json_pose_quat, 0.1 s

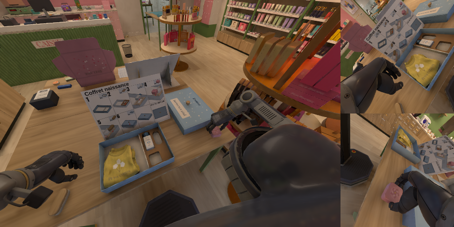R 315 -428 57, 0 0 -100, 27 96 0, 51, tips 15 12 124, 24 78 125, 6 77 126, -10 41 57, -22 41 52. L 340 208 193, 0 0 -100, -90 44 0, 15, tips 15 -32 125, 21 -62 125, 4 -62 126, -13 -62 122, -28 -64 109. Base. Head -26 49. Camera 102 -35 615, 59 -29 -75, -44 -90 0
{"right": {"position": [0.315, -0.428, 0.057], "rotation": [0.002, 0.135, 0.991, 0.000], "gripper": 0.051, "thumb": [0.015, 0.012, 0.124], "index": [0.024, 0.078, 0.125], "middle": [0.006, 0.077, 0.126], "ring": [-0.010, 0.041, 0.057], "little": [-0.022, 0.041, 0.052]}, "left": {"position": [0.340, 0.208, 0.193], "rotation": [0.000, 0.530, -0.848, -0.001], "gripper": 0.015, "thumb": [0.015, -0.032, 0.125], "index": [0.021, -0.062, 0.125], "middle": [0.004, -0.062, 0.126], "ring": [-0.013, -0.062, 0.122], "little": [-0.028, -0.064, 0.109]}, "base": [0.000, 0.000, 0.000], "head": [-0.451, 0.849]}

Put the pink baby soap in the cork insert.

{"right": {"position": [0.316, -0.410, 0.082], "rotation": [0.001, 0.129, 0.992, 0.000], "gripper": 0.036, "thumb": [0.016, 0.033, 0.121], "index": [0.023, 0.066, 0.123], "middle": [0.006, 0.066, 0.123], "little": [-0.021, 0.041, 0.052]}, "left": {"rotation": [0.000, 0.530, -0.848, 0.000], "index": [0.021, -0.061, 0.126], "middle": [0.004, -0.061, 0.126]}}
